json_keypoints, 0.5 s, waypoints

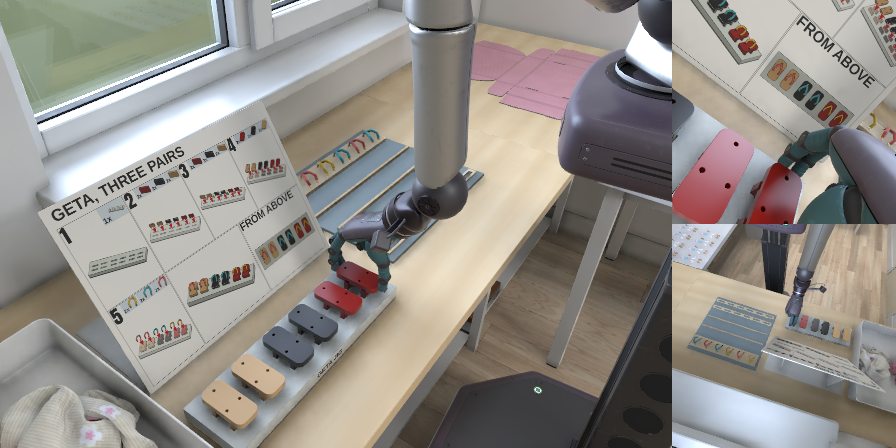R 390 221 55, 2 0 -100, 100 -9 2, 75, tips 15 1 124, 24 92 125, 6 91 125, -10 42 56, -22 42 51. Base. Camera 58 839 703, 41 -67 -61, -85 -52 0
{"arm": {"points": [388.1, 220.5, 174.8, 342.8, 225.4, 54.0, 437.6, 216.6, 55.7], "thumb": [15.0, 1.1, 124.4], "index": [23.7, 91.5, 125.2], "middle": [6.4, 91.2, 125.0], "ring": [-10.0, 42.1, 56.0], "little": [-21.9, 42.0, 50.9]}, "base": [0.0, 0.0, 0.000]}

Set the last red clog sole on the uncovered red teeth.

{"arm": {"points": [394.9, 220.7, 172.3, 356.1, 224.2, 51.8, 436.4, 217.4, 52.7], "thumb": [15.2, 15.2, 125.1], "index": [23.2, 86.2, 126.1], "middle": [6.4, 83.8, 125.0], "ring": [-10.1, 42.3, 55.9], "little": [-21.5, 42.0, 50.8]}, "base": [0.0, 0.4, 0.000]}
